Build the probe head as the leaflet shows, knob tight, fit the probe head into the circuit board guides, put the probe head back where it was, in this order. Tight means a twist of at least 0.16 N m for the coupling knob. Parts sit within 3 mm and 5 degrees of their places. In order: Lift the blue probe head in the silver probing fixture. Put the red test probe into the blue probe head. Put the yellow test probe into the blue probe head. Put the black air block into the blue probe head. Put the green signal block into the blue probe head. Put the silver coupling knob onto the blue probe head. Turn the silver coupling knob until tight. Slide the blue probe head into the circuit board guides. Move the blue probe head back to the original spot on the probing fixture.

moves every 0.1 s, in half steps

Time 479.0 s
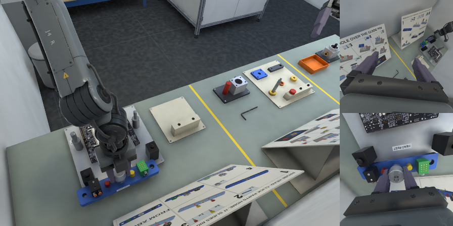C552 R476661312499599486588507547037e439548370 L620585378466566433407485533094e633554495

R497502504
R498500501
hold
R499496498
R501496497
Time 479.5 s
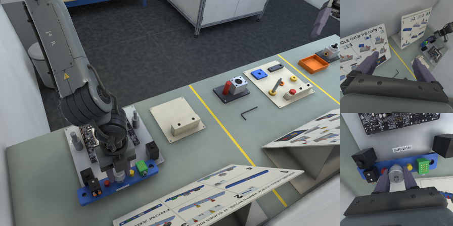C552 R476662313499599486588507547037e439548371 L620585378466566433407485533094e633554495

R501498497
hold
R499494498
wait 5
R499496498
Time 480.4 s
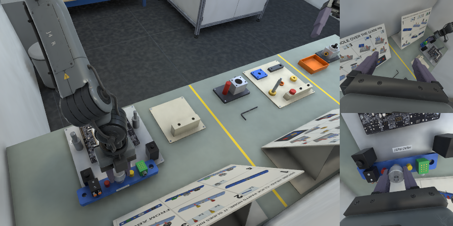C552 R476662313499599486588507547037e439548371 L620585378466566433407485533094e633554495

R499502498500500500515
hold
hold
hold
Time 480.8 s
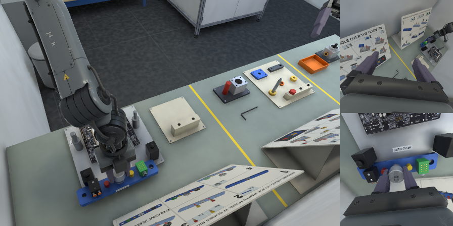C552 R476663313499599487588507547041e439548370 L620585378466566433407485533094e633554495

hold
hold
hold
hold
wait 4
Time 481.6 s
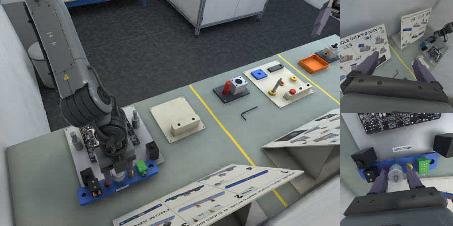C552 R476663313499599486588507547052e439548371 L620585378466566433407485533094e633554495

hold
hold
R501500502
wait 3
R501488502500500500503
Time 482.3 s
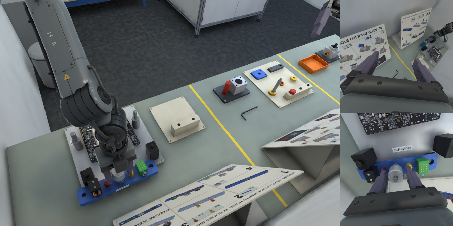C552 R476663313499599486588507547052e439548371 L620585378466566433407485533094e633554495

R500472504
R498450505
R500434509
R500428509500500500503
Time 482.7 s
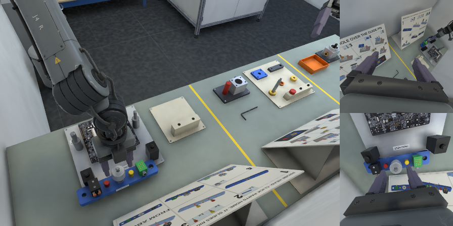C552 R476650315499599486588507547055e432543371 L620585378466566433407485533094e633554495

R501428511
R501426511
R500430509
R499444507
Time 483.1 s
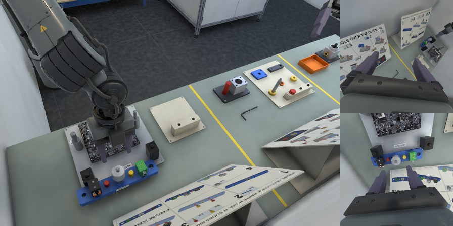C552 R476635317499599486588508547055e425535370 L620585378466566433407485533094e633554495

R501460506
R502478504
R500494500
hold
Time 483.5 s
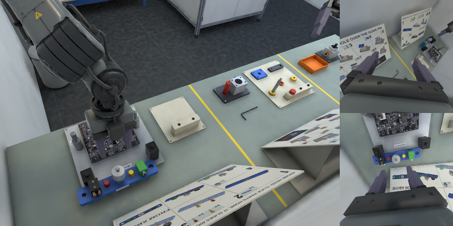C552 R476631317499599486588507547055e423531369 L620585378466566433407485533094e633554495

hold
hold
hold
hold
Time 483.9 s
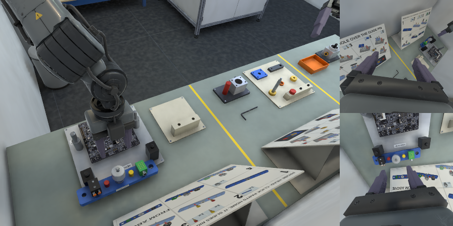C552 R476631317499599486588507547055e423532369 L620585378466566433407485533094e633554495

hold
hold
hold
hold
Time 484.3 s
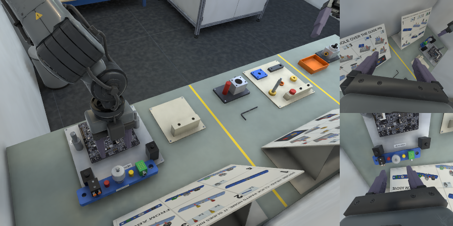C552 R476631317499599486588507547055e423532369 L620585378466566433407485533094e633554495

done
